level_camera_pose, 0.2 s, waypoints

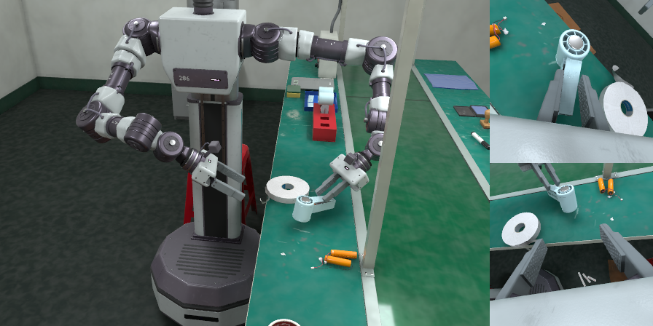R -7 681 1097, 85 53 -2, 0 -4 -100, 88. L 222 735 1130, -76 55 -35, -49 -13 86, 24. Camera 1562, 0 48 88, 100 -1 0
R498670524585553498500496400088 L556684532424555465451487586024

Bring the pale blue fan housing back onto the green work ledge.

R519682524584554499501497400084 L549690532420554475463487592000
